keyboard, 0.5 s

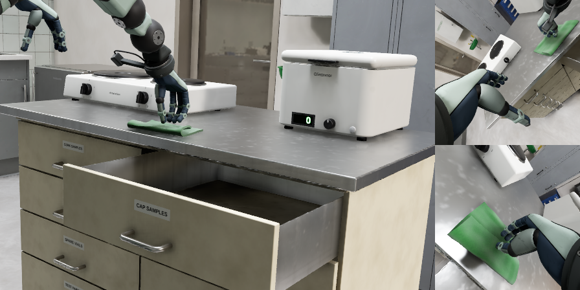R -104 195 1237, -2 100 -4, 56 5 83, 14, tips 13 26 105, 18 53 105, 3 52 105, -11 53 102. L -382 50 1246, 0 100 0, -61 0 -79, 81, tips 13 10 103, 18 -89 104, 3 -89 105, -11 -90 102. Camera 388, 1 20 98, 100 -5 0

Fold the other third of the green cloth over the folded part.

R> d1 r15 w3 i1 q13 l1 z17 thumb 0 -9 0 index 0 9 0 middle 0 9 0 ring 0 8 0
